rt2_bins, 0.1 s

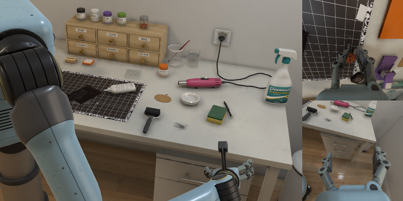R 546 -312 147, 67 58 -46, 73 -62 29, 104. L 268 626 35, -10 7 -99, -76 64 12, 22. Camera -101 -858 906, 46 70 -55, 85 -52 4

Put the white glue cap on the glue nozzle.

0 128 128 127 128 128 128 0 128 128 127 128 128 128 200
